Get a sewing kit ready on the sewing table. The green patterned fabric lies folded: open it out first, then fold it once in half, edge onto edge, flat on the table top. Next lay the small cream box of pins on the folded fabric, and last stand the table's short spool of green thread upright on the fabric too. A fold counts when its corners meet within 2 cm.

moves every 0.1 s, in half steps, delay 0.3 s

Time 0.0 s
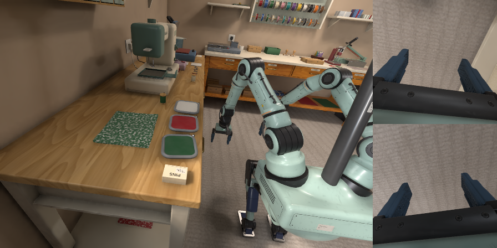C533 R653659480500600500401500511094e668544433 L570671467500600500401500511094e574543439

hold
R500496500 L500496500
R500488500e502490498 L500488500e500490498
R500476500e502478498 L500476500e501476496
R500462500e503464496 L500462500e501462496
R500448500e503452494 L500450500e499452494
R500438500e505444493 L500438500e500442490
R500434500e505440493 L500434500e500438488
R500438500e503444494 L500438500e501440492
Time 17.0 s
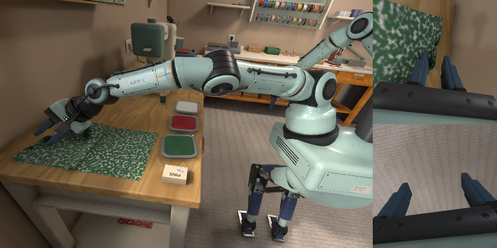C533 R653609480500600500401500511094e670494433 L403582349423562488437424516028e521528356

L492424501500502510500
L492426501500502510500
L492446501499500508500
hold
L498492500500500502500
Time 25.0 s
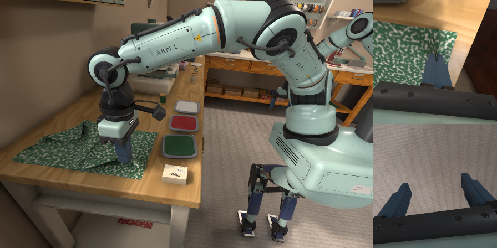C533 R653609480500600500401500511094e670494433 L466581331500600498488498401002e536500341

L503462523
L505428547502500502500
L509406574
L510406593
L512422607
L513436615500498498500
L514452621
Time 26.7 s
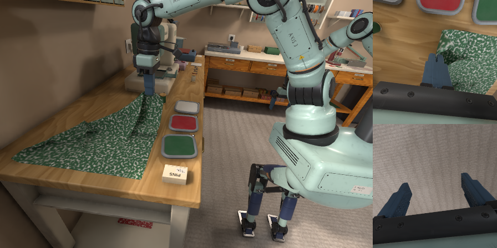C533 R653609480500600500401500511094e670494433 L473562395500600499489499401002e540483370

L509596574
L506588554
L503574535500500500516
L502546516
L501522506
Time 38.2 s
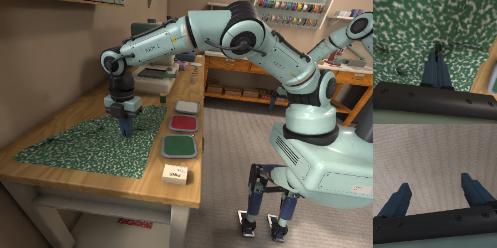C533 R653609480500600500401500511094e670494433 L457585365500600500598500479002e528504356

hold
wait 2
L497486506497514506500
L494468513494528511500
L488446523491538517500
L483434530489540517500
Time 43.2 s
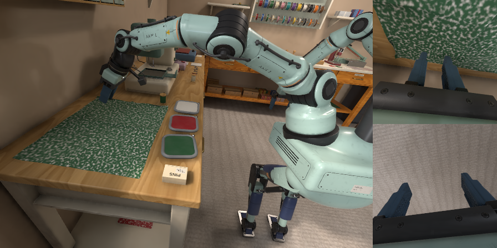C533 R653609480500600500401500511094e670494433 L430573397454589506487500401035e524508367

L555498379498498475504
L557498381498498475500
L555496381498498475503
L555496381496500475500
L555496381496498475504
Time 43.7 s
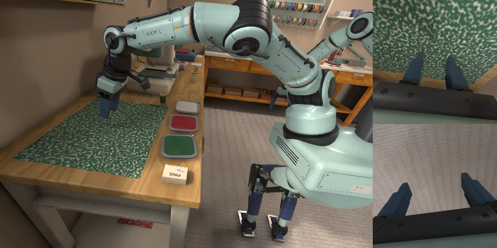C533 R653609480500600500401500511094e670494433 L441572371470595504488500401041e530503352

L555496381496500475500
L555496379498498475503
L555496381498498475500
L553496389497498477500
L538496421
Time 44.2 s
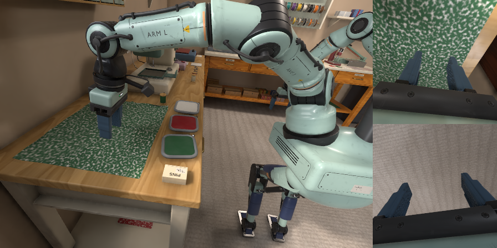C533 R653609480500600500401500511094e670494433 L454571343490599501489500401051e535504340

L521500459497500491500
hold
hold
hold
L499540496500504500474
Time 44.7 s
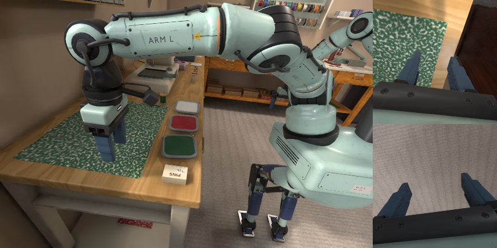C533 R653609480500600500401500511094e670494433 L462571327500600500490500401051e536506336

L497574491502510500473
L497588491
L497568493
L500546498
L502536498
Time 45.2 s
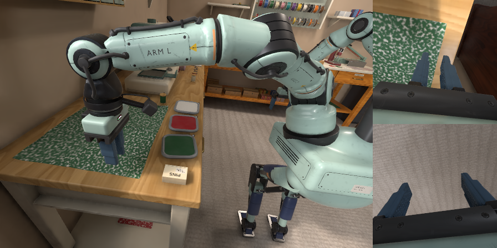C533 R653609480500600500401500511094e670494433 L461578327500600500486500401024e535509335

L500524500
hold
hold
hold
hold
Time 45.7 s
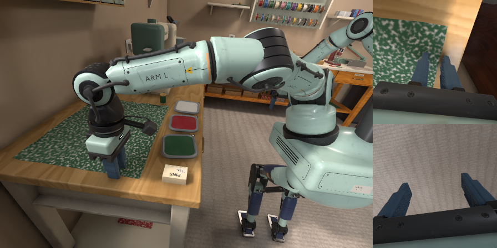C533 R653609480500600500401500511094e670494433 L461587326500600500485500401024e534514333

L500502500
hold
L500504500
L500504500498500500495
L502506502
L501504504498500500493
L501504506
L501504506500500500497
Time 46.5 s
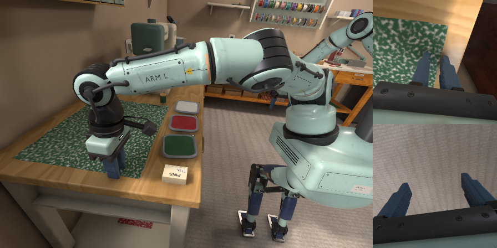C533 R653609480500600500401500511094e670494433 L461588326500600500485500401020e534514333

L501504508
L501504508500502500497
L501502508
L501502508500500500495
L501504508
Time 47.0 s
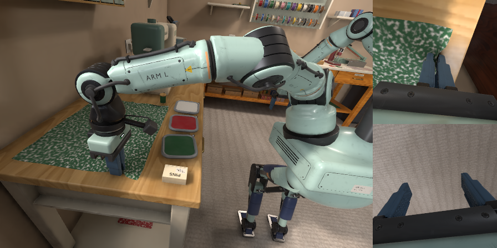C533 R653609480500600500401500511094e670494433 L461588327500600500485500401002e534513334

L501504508
L501502504
hold
hold
L495482507
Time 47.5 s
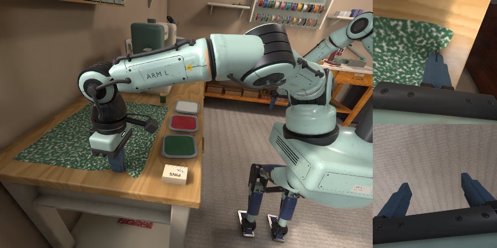C533 R653609480500600500401500511094e670494433 L462588329500600499485499401002e535512334

L489460517
L483434530
L482420540
L481414558
L481412574
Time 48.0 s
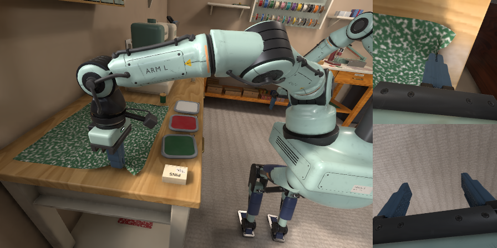C533 R653609480500600500401500511094e670494433 L461584330500600500485500401002e534512335

L484418589
L489426599
L494438606
L499448613
L504462618502498498500
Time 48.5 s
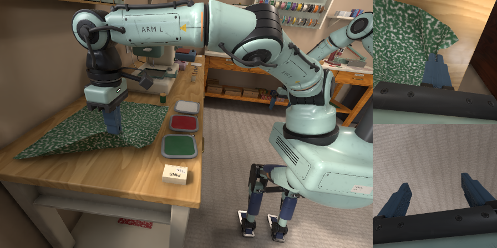C533 R653609480500600500401500511094e670494433 L457564347500600499485499401002e532504346

L508474621
L511488623
L513498623
L518512622
L522524619
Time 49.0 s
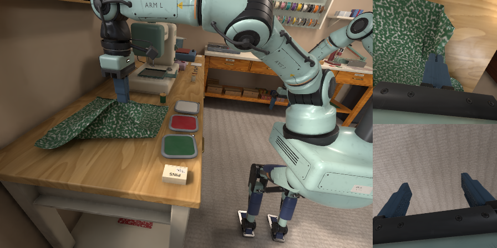C533 R653609480500600500401500511094e670494433 L457556369500600500486500401002e531500355

L525538615
L528550609
L531564602
L534574592
L536586580
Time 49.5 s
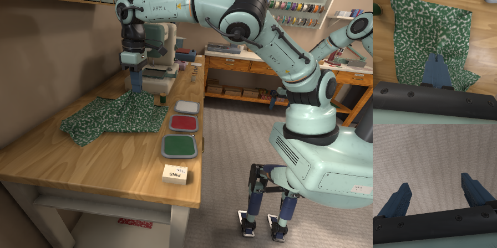C533 R653609480500600500401500511094e670494433 L461561395500600500486500401002e530497364

L536588568
L526566544
hold
L503508505
hold
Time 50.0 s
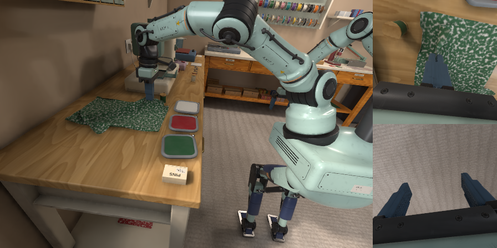C533 R653609480500600500401500511094e670494433 L469579414501600500486500401002e527501371

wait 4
L500500500500498500500
L500502500
L504512503
L509524505
L513536510
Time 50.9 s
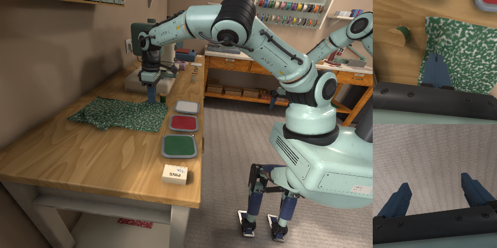C533 R653609480500600500401500511094e670494433 L470580415500600500486500401002e527501371

L513536510500498502516
L509526507
hold
L500502500500500500500
hold
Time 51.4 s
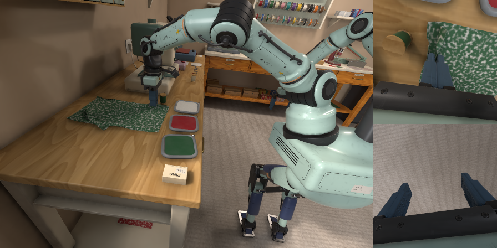C533 R653609480500600500401500511094e670494433 L471585416500600500487500401018e526502371

L500500500
hold
hold
hold
L499472504
L499448504500498500503
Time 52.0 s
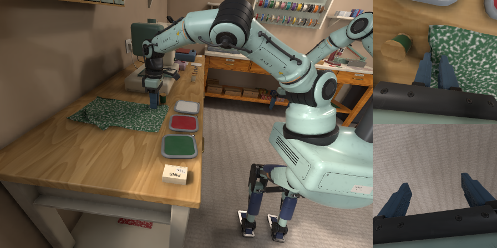C533 R653609480500600500401500511094e670494433 L472586416500600500488500401018e526502371

L494430497500492500500
L490438484500484500507
L482454469502472502500
L476468458502464502505
L473478449502458502500
L472482445502456502506
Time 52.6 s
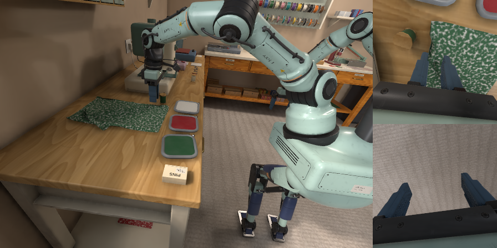C533 R653609480500600500401500511094e670494433 L471577416500600500492500400026e528498371

L472484443502454502500
L470484443502454502505
L470484443502454502500
L470484443502456502506
L472484443502456502500
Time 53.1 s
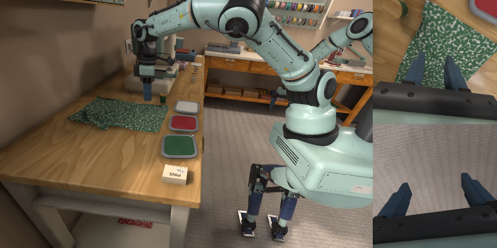C533 R653609480500600500401500511094e670494433 L466571406498600501521502402037e530496368

L472484443502456502505
L472484443502454502500
L472484445502454502506
L472484445502456502500
L470484445502456502505
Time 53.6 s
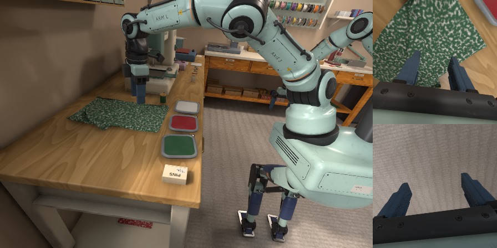C533 R653609480500600500401500511094e670494433 L460568393496600501552504415053e531496365

L470484443502456502500
L470484443502454502506
L472484445502456502500
L472484443502456502505
L472484443502456502500
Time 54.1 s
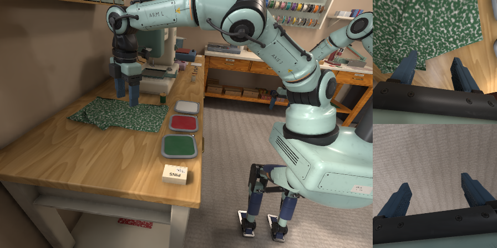C533 R653609480500600500401500511094e670494433 L454564381494600501577506437064e530498363

L472484445500458502500
L479490462500470502500
hold
hold
hold
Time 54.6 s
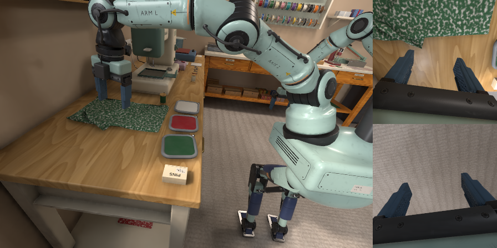C533 R653609480500600500401500511094e670494433 L448561369492600500594508466075e527503362

L493524517492510501483
L485550532484520500466
L476574549476528500500
L474578551474530500481
L474578549472530500500
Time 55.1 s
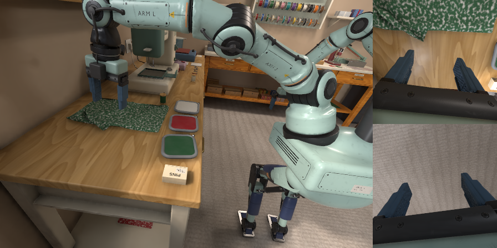C533 R653609480500600500401500511094e670494433 L446562368491600498595508469057e525507364

L477574543474528500500
L483562532482520501500e485550532
L491548519
L497536508
L500532500
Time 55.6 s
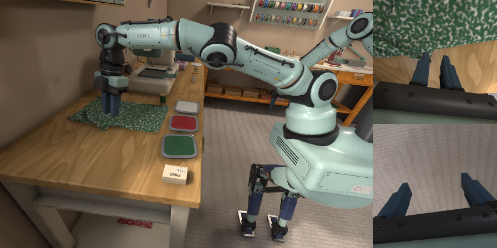C533 R653609480500600500401500511094e670494433 L441577377490598482587500451024e521516374

L500522500
L500512500
hold
hold
hold
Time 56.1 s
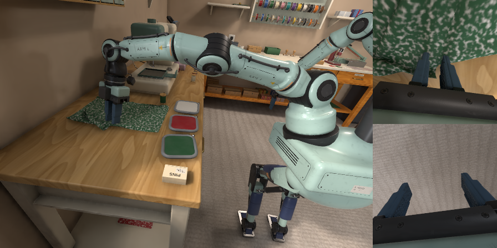C533 R653609480500600500401500511094e670494433 L440585380488597479585499447024e519521375

L500502500
hold
L500504500
hold
L500504500
L498504500500500500494
L498504502
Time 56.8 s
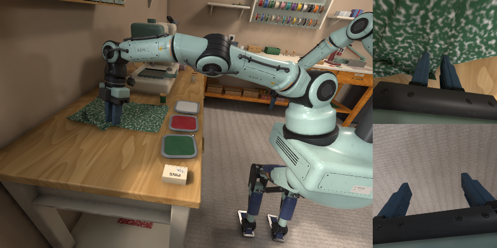C533 R653609480500600500401500511094e670494433 L440586380488597479585499447024e519521375

L496504501500500498496
L495504503
L495504503500500500496
L495504505
L493504503500500500497
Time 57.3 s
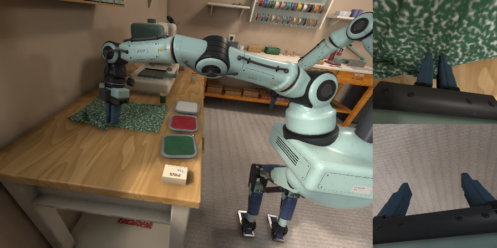C533 R653609480500600500401500511094e670494433 L439587380488597479585499447013e519523376

L493504505
L493504503500500498495
L493504505
hold
hold
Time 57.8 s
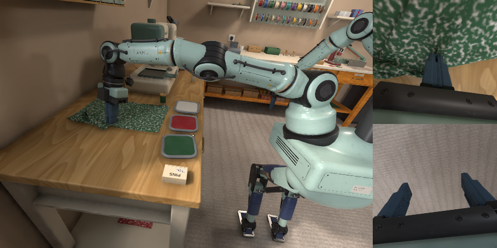C533 R653609480500600500401500511094e670494433 L438587381489597479585499447002e518527379

L498504502
hold
hold
hold
L497482504497510504500
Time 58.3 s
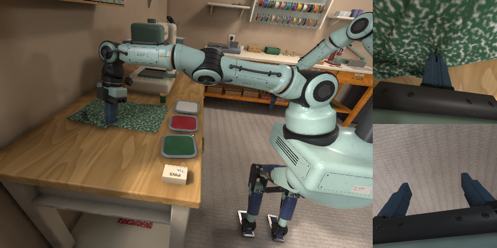C533 R653609480500600500401500511094e670494433 L437587381489597479585498447002e518532383

L495464507497520508500
L497460508497518508500
hold
hold
hold
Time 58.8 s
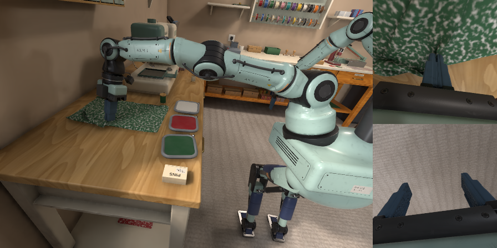C533 R653609480500600500401500511094e670494433 L437583382485596478581500442002e519526380

L498500500500502500500
hold
L500494502500504502500
L494470511497514506500
L486438522496528512500
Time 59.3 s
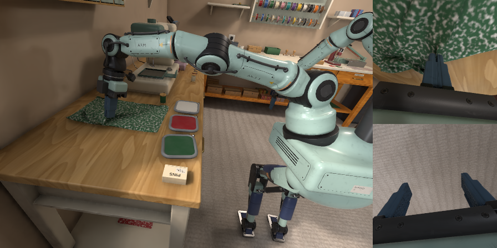C533 R653609480500600500401500511094e670494433 L437581382483596479579500439002e519521378

L480418537494540515500
L477418547493544517500
L473432557493544517500
L468442562493544517500
L465456568493544517500
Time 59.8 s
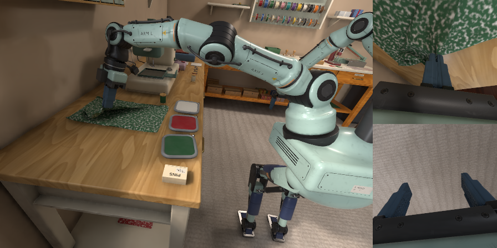C533 R653609480500600500401500511094e670494433 L435572386474594480568503427002e521514376

L463468571491546517500
L462486573491546517500
L462502573493544517500
L462518573493544517500
L463530571493544517500
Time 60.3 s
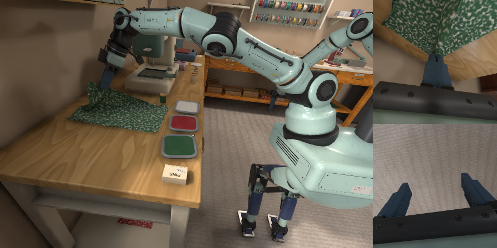C533 R653609480500600500401500511094e670494433 L427561402455588487537505407002e523510382

L466544566493544517500
L471558560493544517500
L474574553493542517500
L477584547494538515500
L485564532497526510500
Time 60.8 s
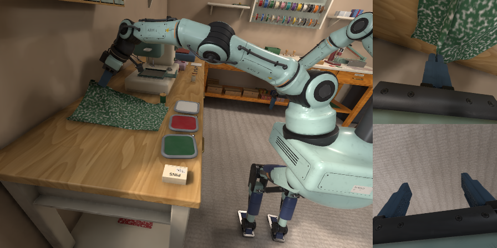C533 R653609480500600500401500511094e670494433 L420566415443582498508503400002e522515385

L491534517499514506500
L498506502
hold
hold
hold
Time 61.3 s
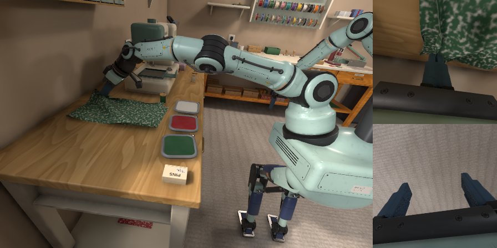C533 R653609480500600500401500511094e670494433 L416579423437577508487500401002e520523385

hold
L499510508
L498522514500502500500
L497532520500502502500
L497530518500502502516
L498520514
